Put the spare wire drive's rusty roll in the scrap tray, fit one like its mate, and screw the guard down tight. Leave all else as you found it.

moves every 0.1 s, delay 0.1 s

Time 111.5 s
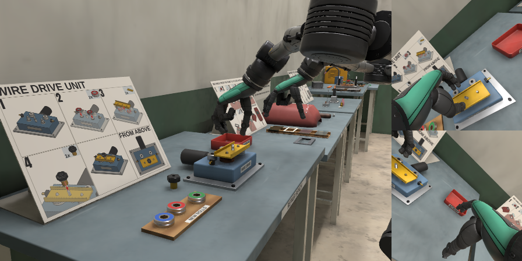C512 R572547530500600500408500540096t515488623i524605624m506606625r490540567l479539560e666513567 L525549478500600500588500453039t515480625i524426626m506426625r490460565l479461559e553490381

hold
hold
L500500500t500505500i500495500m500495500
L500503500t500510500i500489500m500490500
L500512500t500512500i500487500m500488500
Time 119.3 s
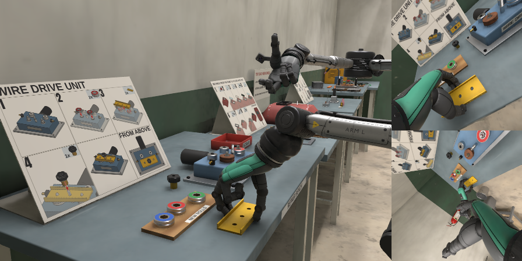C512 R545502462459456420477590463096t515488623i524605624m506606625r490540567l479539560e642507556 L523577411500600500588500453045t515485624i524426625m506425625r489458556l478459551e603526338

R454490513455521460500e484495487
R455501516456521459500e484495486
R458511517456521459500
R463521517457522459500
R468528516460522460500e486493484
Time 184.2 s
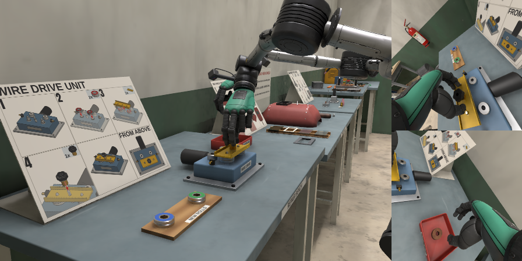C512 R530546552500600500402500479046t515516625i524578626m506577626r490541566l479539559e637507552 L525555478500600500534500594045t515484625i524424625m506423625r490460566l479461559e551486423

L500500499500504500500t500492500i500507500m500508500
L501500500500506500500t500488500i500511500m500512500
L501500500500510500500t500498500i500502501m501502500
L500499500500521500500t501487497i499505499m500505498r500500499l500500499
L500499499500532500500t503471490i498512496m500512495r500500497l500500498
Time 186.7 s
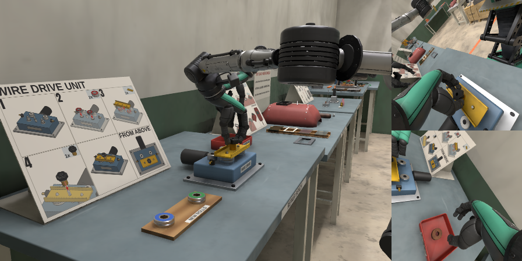C512 R530546552500600500402500479046t515516625i524578626m506577626r490541566l479539559e637507552 L525556478500600501416501446023t515472624i523434625m505434625r490457556l478458550e547501395

L501500501499548500500t502471489i498514496m501514495e501501549
L501500500499535500500i498513496e502500535
L501500500499519501500t500472489m500512495
Lt500473490i498512496
L501500500498502501500t500474491
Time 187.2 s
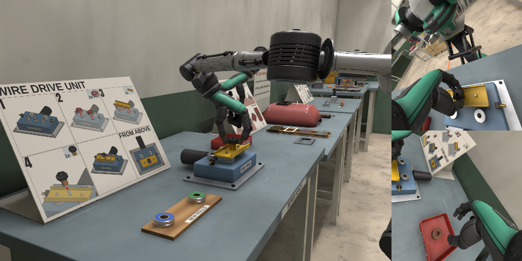C512 R530546552500600500402500479046t515516625i524578626m506577626r490541566l479539559e637508552 L525556478501600501400501507024t516472624i524434625m506434625r490457556l478458550e547502416

Li498511497
L501500500499500501500
hold
hold
Lt500478493i498509497m500509496
L501500500499498501500t500492498i499503499m500504499
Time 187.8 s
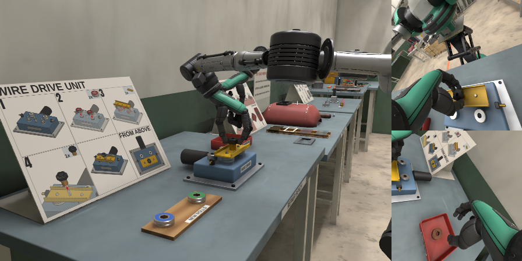C512 R530546552500600500402500479046t515516625i524578626m506577626r490541566l479539559e637508552 L525556478501600501400501508024t515473624i524434625m505434625r490457556l478458550e547501417

L501500500499491501500t500501500i500499500m500499500
L501500500499482501500t500501500i500499500
L500500500499466501500t500501500i500498500m500498500
L500500499500452501500t501501500i500498500m500497500e499498453
L500500498500445500500t501504499i500495500m500495500r500501501l500500501e503496444
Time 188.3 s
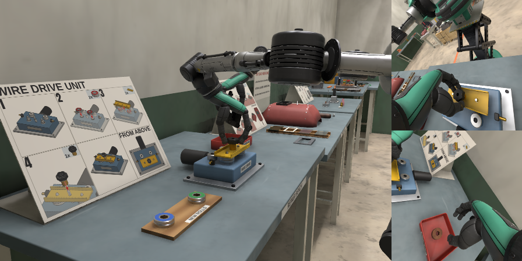C512 R530546552500600500402500479046t515516625i524578626m506577626r490541566l479539559e637508552 L525556479500600499404500473030t514477624i524432625m505432625r490457556l478458550e546502410

L500499498501443500500t501509499i500491500m500492500r500502504l500501503e508495443
L500499499501443500500t500507500i500494500m501494500r500501503l501503504e512496445
L500498499501443501500t500503500r500502506l500501504e514493452
L501501499501447500500i500499500m501498500r500501504l500501502e514494460
L500498501501452500500t500499500r500500504l500500502
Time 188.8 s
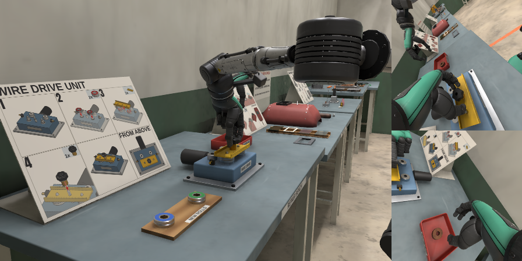C512 R531546552500600500402500479046t515516625i524578626m506577626r490541566l479539559e637507551 L525556478500600499472499404045t515484624i524424625m506424625r490459561l478460555e550499383

L500500500501455500500r500500502
L500499501501457501500r500500502l501500502
L501500500500458501500r500500502
Re500499500 L501499500499456501500r500500502l500500502e498501503
Re500498500 L500499500500453501500l500500502e494504511
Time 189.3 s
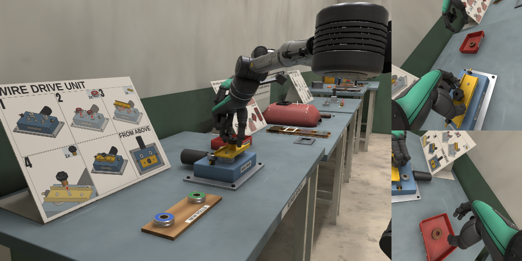C512 R530546552500600500402500479046t515516625i524578626m506577626r490541566l479539559e637508552 L525556478501600500549499413045t515483624i524423625m507423625r490459565l479461557e555496374

L499500501500449501500e490499523
L499500500500446500500e488491536
L500499500499444500500
L500498501499443501500
L500499500498443501500e492489557
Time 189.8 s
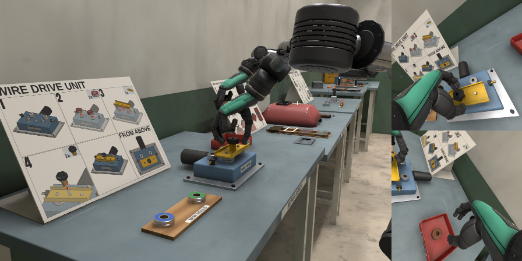C512 R530546552500600500402500479046t515516625i524578626m506577626r490541566l479539559e637507552 L525556478501600501599499489045t515483624i524423625m507423625r490459566l479461559e550494387

L500499500498443500500e496491556
L501499500498443500500e500492553
Re500504501 L502502499498443499500e505488551
L500500500498450500500e508485543
Re500498500 L500497500499461500500e508487531
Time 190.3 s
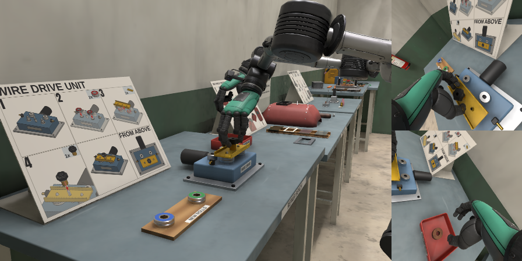C512 R530547552500600500402500479046t515516625i524578626m506577626r490541566l479539559e637507552 L525556478500600501561499579045t515483624i524423625m507423625r490459566l479461559e549490413

L501498499499475500500e506492519
Le503497509
hold
hold
hold
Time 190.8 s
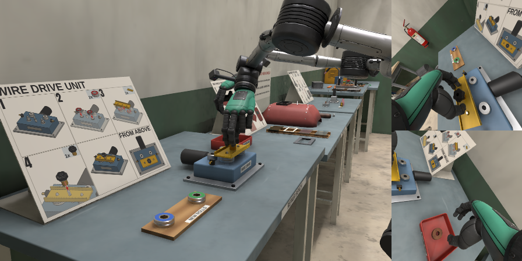C512 R530546552500600500402500479046t515516625i524578626m506577626r490541566l479539559e637507551 L525556478500600500535500594045t515483624i524423625m507423625r490459566l479461559e551486422

L500499500500501500500t500495500i500505500m500505500
L500499500500503500500t500489500i500510500m500511500
L500500500500507500500t500489500i500511500m500511500
L500500500500511500500t500498500i500501500m500501500
L500500500500520500500t501484495i499505498m499505497r500500498l500500499
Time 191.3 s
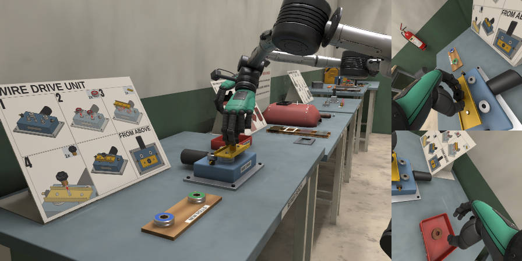C512 R530546552500600500402500479046t515516625i524578626m506577626r490541566l479539559e637507551 L525556478500600500542500591028t515476624i524432625m507433625r490459566l479461559e551486422

L500500500500531500500t503467487i498514495m499513494r500500497l500500497e500490481
L500500499500544500500t505457479i497521493m499520491e500489470
L500499499500553500500r500500497l501499497e499492458
L500499499500557500500t504457478i498523492m500521491r500500497e500497450
L499499499501558500500l501499498e502501446
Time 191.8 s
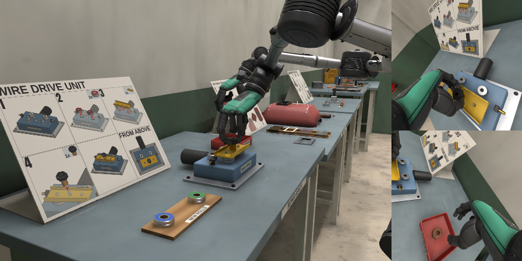C512 R531547552500600500402500480046t515516625i524578626m506577626r490541566l479539559e637507552 L525556478500600500586500550024t517472623i523433624m505433624r490459563l479460556e551482410

L500500499501558500500i497522492m499521491r500500497l500500498e503515442
L500499500500558500500t503460481i496518493m498519492l500500498e505523443
L500500500500556500500t503464484i496517494m498517493r500499497l500500498e508523450
L500500500501554500500t502467486i497516495m500516494l500499498
L500500499501550500500t502468487i497515495m500515494r500499498
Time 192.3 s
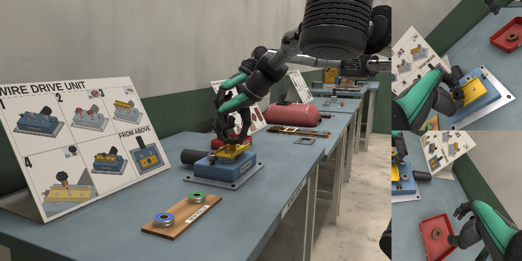C512 R530546552500600500402500479046t515516625i524578626m506577626r490541566l479539559e637507552 L526556478500600499582499443023t516472624i524434625m505434624r490459558l479459552e553488383

L499500499501545500500t502469487
L499500500501542499500t502470488i498515495m500514494r499499499
L499499501501541499500
Re500500499 L499499501501541500500t501471489r499499499e494519506
L499500501501544500500e491526512
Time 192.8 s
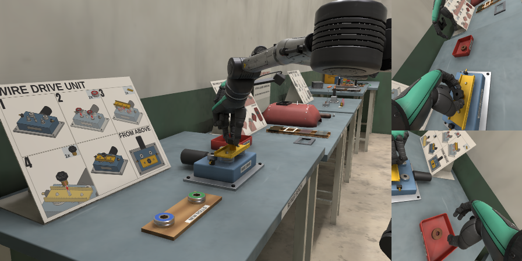C512 R530546552500600500402500479046t515516625i524578626m506577626r490541566l479539559e637507552 L525556478500600499517499401024t516472624i523434625m505434624r490458556l479459551e554495375

L499500500500550499500e488524524
L500500500500555499500e486516536
L500500501500557499500e486508546
L500500501500554499500t501469488e488505550
L500499501500544499500e493503543
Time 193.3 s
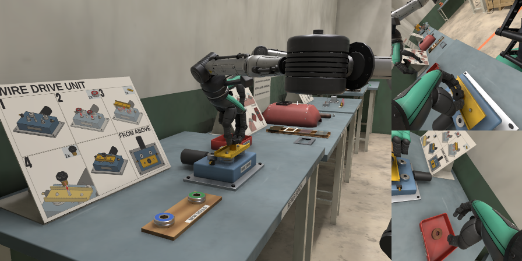C512 R530546552500600500402500479046t515516625i524578626m506577626r490541566l479539559e637507552 L525556478499600500431500428024t516472624i523434625m505434624r489457556l478459551e548504389

L501499501500530499500
L501500500500515500500
hold
hold
hold
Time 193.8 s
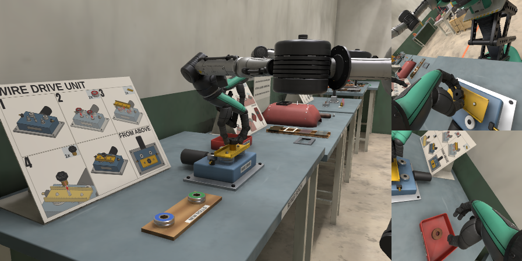C512 R530546552500600500402500479046t515516625i524578626m506577626r490541566l479539559e637507552 L525556478500600501410500457024t516472624i524434625m505434624r489457556l478459551e546505402

Lt500479493i499510497m501509497
L501499501499498500500t500495499i500502500m500502500
L501499501499492500500t500501500i500499500m500499500
L501500500500483500500t500501500i499498500m499499500
L500500500501467500500t500501500i499498500m500498500
L500500500500454500500i500498500m500497500e508496456
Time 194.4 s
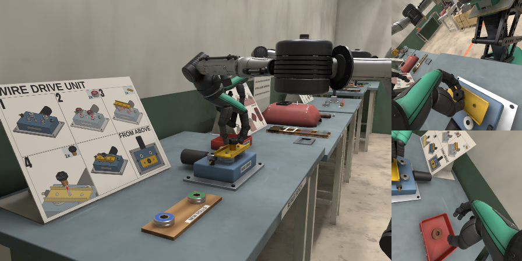C512 R530546552500600500402500479046t515516625i524578626m506577626r490541566l479539559e637507552 L525556478500600500416500446028t515476624i524432625m505433624r489457556l478459551e547505399

L501499499500447500500t501506499i500493500m500493500r500501502l500501502e512493453
L501499499501446500500t500508499i500491500m500492500r500501504l500501504e514493457
L501497500501449500500t500507500i500494500m501495500l500501503
L501500500501452500500t500503501m501498501r500501506l501501505
L500499500501453501500t500500501m501499501
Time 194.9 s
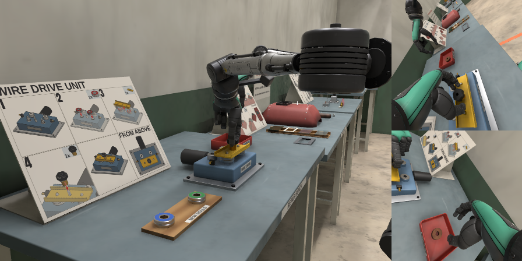C512 R531546552500600500402500479046t515516625i524578626m506577626r490541566l479539559e637507552 L525556478500600499489499401044t515483623i523423625m505424625r490459560l478460554e552502378

L500499500501454501500r500501505l501501504
L500499500500455501500r500500502l500500502
L500500500500453500500l500500501e496492510
L500500501500451500500r500500501e492490520
L500499501499449501500e488491531
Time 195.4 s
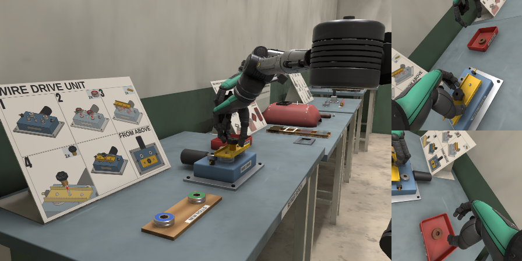C512 R530546552500600500402500479046t515516625i524578626m506577626r490541566l479539559e637507552 L526556478501600500566499425045t515483624i524423625m506423626r490460565l479461559e554500375

L500500500499447501500e487491541
L499500500499446501500e488490547
L499498500499445501500
L501501499498445500500
L501500500498448500500e496499549
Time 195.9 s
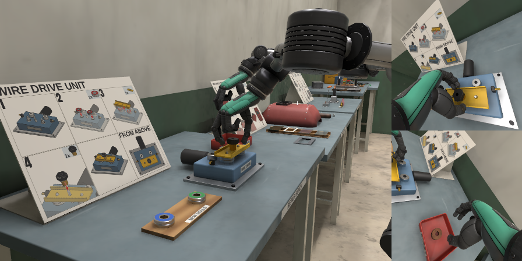C512 R530546552500600500402500479046t515516625i524578626m506577626r490541566l479539559e637507551 L525556478500600501600500510045t515483624i524423625m506423626r490460566l479461559e548496395

L500500501498458500500e500492540
L500499500498470500500e502489528
L500497499499484500500e502492515
Le501497505
hold
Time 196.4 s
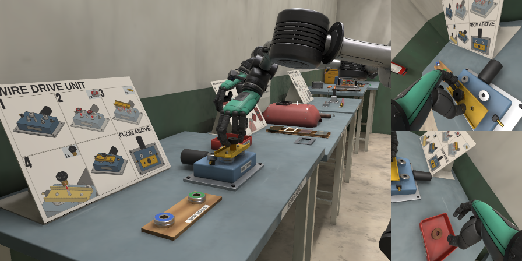C512 R530547552500600500402500479046t515516625i524578626m506577626r490541566l479539559e637508552 L525556478500600500573500568045t515483624i524423625m506423626r490460566l479461559e548493412

hold
hold
hold
L500500501
hold
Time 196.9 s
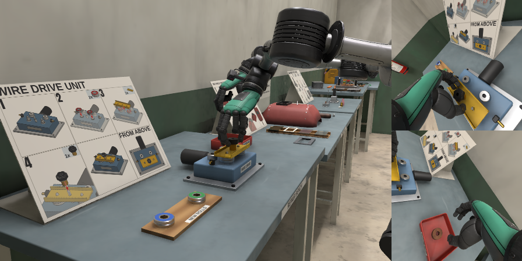C512 R530546552500600500402500479046t515516625i524578626m506577626r490541566l479539559e637508552 L525556478500600500573500569045t515483624i524423625m506423626r490460566l479461559e548493412

L500500500
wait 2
L500500500500501500500t500496500i500502501m500504500
L500500500500503500500t500491500i500508501m500509500
L501500500500507500500t500488500i500512500m500512500
L501499500500511500500t500495499i500503499m500503499
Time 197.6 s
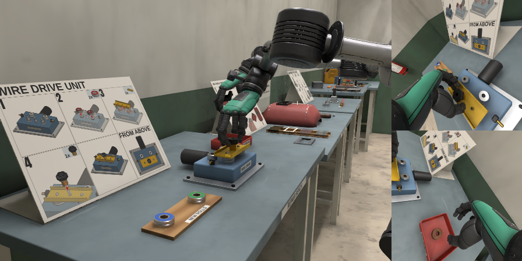C512 R530546552500600500402500479046t515516625i524578626m506577626r490541566l479539559e637508552 L525556478500600500574500567038t515479624i524426626m506428626r490460566l479461559e548493412

L500499499500521500500t501481494i499509497m499509496r500500498l500500499
L500499500500531500500t503465485i498517494m499517492r500500497l500500497e501494473
L499499499501543500500t505455477i497523492m499523489l501500497e503495462
L499499499501552500500t504457478r500500497
L499499499500557500500t504456477i497522492m500522490r500500497l501499498
